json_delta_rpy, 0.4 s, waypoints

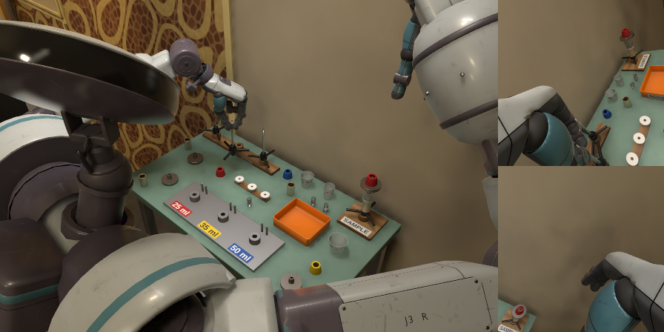R 678 -143 545, 0 0 -100, 100 0 0, 119, tips 21 -13 152, 30 130 154, 6 130 155. L 640 390 195, 0 1 -100, -87 49 0, 0, tips 21 -47 153, 25 -68 155, 9 -56 80. Base. Camera -33 -486 934, 50 59 -63, 75 -66 -2

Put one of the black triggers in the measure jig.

{"right": {"position": {"x": 0.3, "y": -0.1, "z": -0.2}}, "left": {"position": {"x": -53.4, "y": -48.6, "z": -0.1}, "rotation": {"roll": -0.5, "pitch": 0.4, "yaw": -25.9}, "thumb": {"thumb_x": 1.0, "thumb_y": -6.3, "thumb_z": -2.2}, "index": {"index_x": 0.8, "index_y": 5.5, "index_z": -1.8}, "middle": {"middle_x": 0.0, "middle_y": -0.1, "middle_z": 0.0}}}
